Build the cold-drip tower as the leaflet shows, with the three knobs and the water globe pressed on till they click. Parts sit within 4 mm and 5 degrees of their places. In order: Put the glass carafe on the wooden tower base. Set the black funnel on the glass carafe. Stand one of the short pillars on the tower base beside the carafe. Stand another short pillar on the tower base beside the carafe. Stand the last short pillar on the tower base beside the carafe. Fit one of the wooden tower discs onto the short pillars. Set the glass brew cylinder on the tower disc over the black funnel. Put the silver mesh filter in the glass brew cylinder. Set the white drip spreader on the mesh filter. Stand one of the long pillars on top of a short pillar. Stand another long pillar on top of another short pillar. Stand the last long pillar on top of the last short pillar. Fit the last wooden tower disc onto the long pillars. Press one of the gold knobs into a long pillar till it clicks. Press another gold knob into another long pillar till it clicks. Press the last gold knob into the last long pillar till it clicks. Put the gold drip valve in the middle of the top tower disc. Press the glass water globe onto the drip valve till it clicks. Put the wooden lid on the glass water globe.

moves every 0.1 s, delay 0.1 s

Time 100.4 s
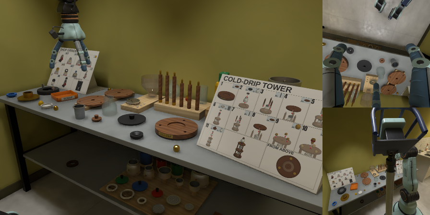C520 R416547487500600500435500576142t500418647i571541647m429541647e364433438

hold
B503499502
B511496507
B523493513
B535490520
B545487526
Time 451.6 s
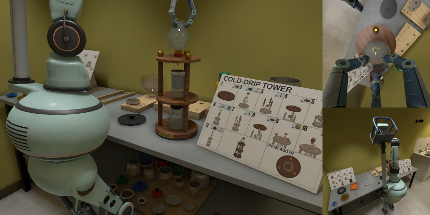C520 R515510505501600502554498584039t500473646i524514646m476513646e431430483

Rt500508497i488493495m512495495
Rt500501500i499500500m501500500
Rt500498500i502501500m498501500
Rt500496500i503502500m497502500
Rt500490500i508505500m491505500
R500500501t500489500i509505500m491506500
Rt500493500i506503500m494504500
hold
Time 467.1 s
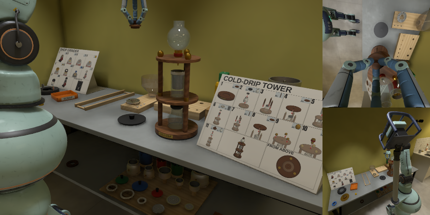C520 R472506516500600500584500555013t500486646i511507645m486507646e412433454

R533472492
R535475491
R537481491
R537487491
R535492491
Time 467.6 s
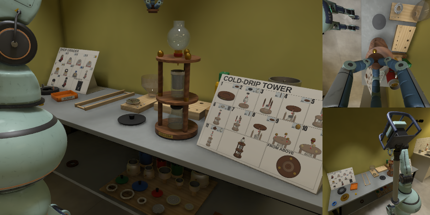C520 R493492511499600500584500555013t500486646i511507645m486507646e424438459

R533496490
R530500490
R526502491
R523504492
R520505493
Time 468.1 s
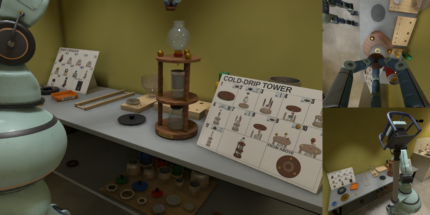C520 R509492506499600500584500555013t500486646i511507645m486507646e436445462

R515507496
R511508498
R507507499
R504507499
R502506499
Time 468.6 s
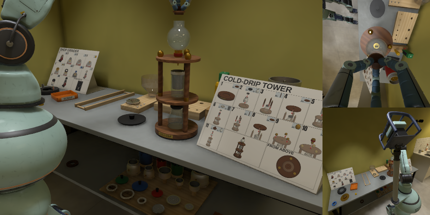C520 R514496505500600500584500555013t500486646i511507645m486507646e440447462

R500506500t499510495i491494495m512491492
R500506500
R500505500
R500503500
hold
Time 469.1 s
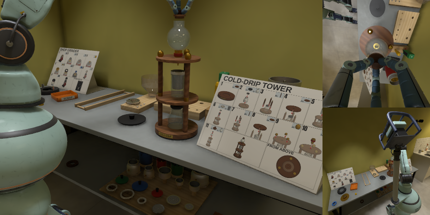C520 R515498505500600500584500555013t500486646i511507645m486507645e440447462

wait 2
R500501501
R500503501
R500504501
R500503501
R500502501
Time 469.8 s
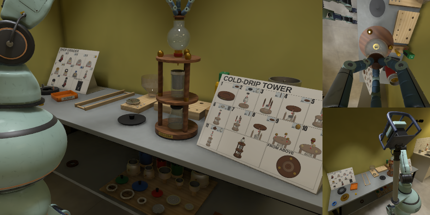C520 R514500505500600500584500555013t500486646i511507645m486507645e440447462

R500502500
R500502500
R500502500t499510495i492494495
R500503500
R500503500
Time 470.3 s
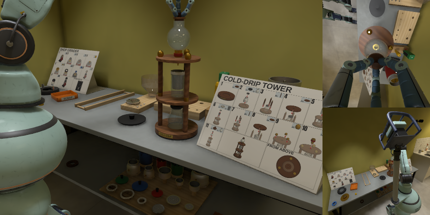C520 R514501505500600500584500555013t500486646i511507645m486507645e440447462

R500502499
R500502499
R500503500
R500503500
hold
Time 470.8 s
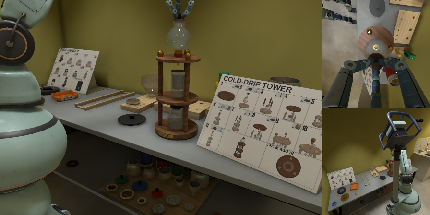C520 R514502505500600500584500555013t500486646i512507645m486507645e439447462

R500500500
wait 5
R500499501t499506497i495496498m508495496
Rt500501500i499499500m501499500
R500499500t500498500i501501500m498501500
R500499500t500496500i503502500m497502500
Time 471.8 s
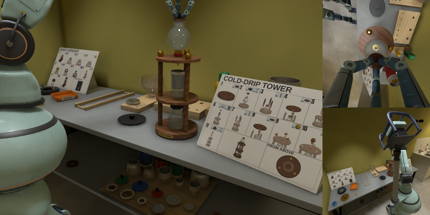C520 R514502505500600500584500555015t500485646i513507646m486508646e439447462

Rt500492500i507504500m493504500
Rt500491500i509506500m491505500
Ri507504500m495503500
hold
R500499500i502501501m500500501
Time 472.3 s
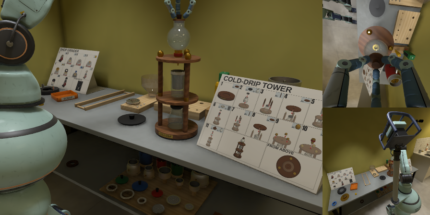C520 R514502505500600500584500555034t500474646i521512646m478512646e439447462

R500495500
R500490500
R499485499
R497481500m499501500
R491477501
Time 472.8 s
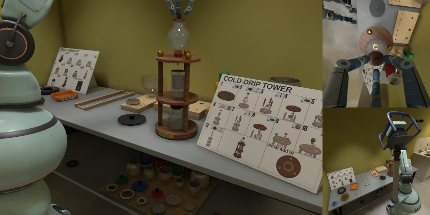C520 R514498505500600500584500555036t500474646i523513647m478513647e440447462

R483477503t500496500i503502500m497502500
R473484504
R465492505t500494500i505503500m496503500
R461497505t500495500i505503500m496503500
R462499504t500495500i505503500m495503500
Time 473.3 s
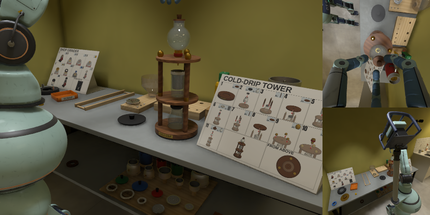C520 R503488507500600500584500555044t500470646i526515647m475515647e431442460

R462500504t500494500i506503500m494503500
R462501504m495503500
R462505505t500493501i507504500m493504500
R464509505t500495501i505503500
R466513506t500492500i507504500m492504500
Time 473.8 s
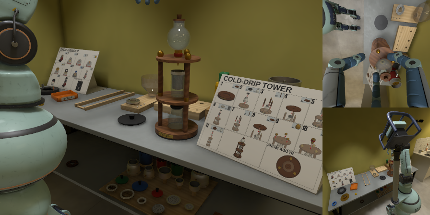C520 R482489509501600500584500555061t500461647i533519647m467519647e415434454

R467516507t500496500i504502500m496502500
R470516507t500493500i506504500m494504500
R473514505t500495500
R476512504t500494500i505503500m495503500
R478511504t500496500i504502500m496502500
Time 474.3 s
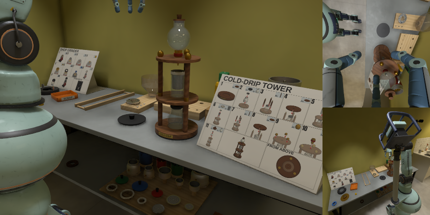C520 R465497512500600500584500555081t500451647i542524647m459524647e406431448

R480509504
R482509504
R485508503
R487506503
R490505502
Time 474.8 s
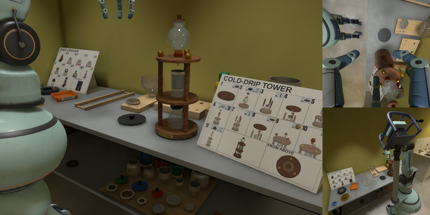C520 R454503514500600500584500555089t500448647i545526647m455526647e402430445

R492505502
R494505502
R495504501
R496503501
R496502501
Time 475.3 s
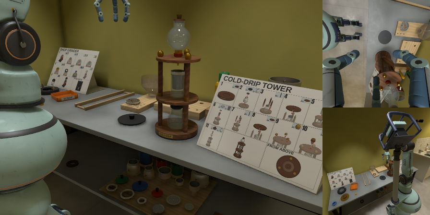C520 R450505515500600500584500555089t500448647i545526647m455526647e402429444

hold
hold
hold
hold
hold
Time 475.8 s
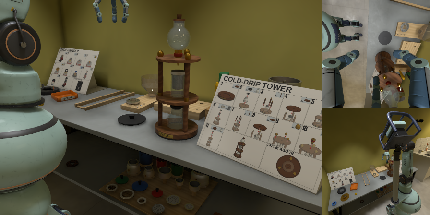C520 R449506516500600500584500555089t500448647i545526647m455526647e401429444

hold
hold
hold
hold
hold
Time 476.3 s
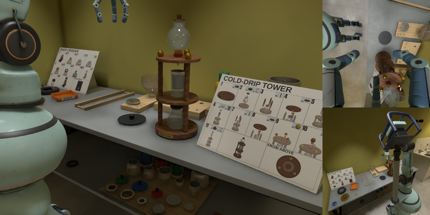C520 R449506516500600500584500555089t500448647i545526647m455526647e401429444

done
